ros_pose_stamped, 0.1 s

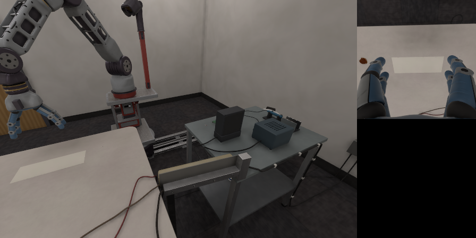R 732 -364 882, 0 0 -100, 0 100 0, 126, tips 18 -74 147, 18 74 147, -18 74 147, -18 -74 147. Base. Camera 1412 -57 1187, -80 34 -49, 41 91 -3
pose: {position: {x: 0.7321, y: -0.3644, z: 0.8818}, orientation: {x: 0.000, y: -1.000, z: -0.001, w: 0.002}}
gripper: {position: 0.1261}
thumb: {thumb_x: 0.0184, thumb_y: -0.0738, thumb_z: 0.1467}
index: {index_x: 0.0184, index_y: 0.0737, index_z: 0.1467}
middle: {middle_x: -0.0184, middle_y: 0.0737, middle_z: 0.1467}
ring: {ring_x: -0.0184, ring_y: -0.0737, ring_z: 0.1467}
base: {forward: 0.0000, left: 0.0000, turn_left: 0.000}

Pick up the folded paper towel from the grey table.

pose: {position: {x: 0.7586, y: -0.3648, z: 0.8528}, orientation: {x: 0.000, y: -1.000, z: 0.000, w: 0.000}}
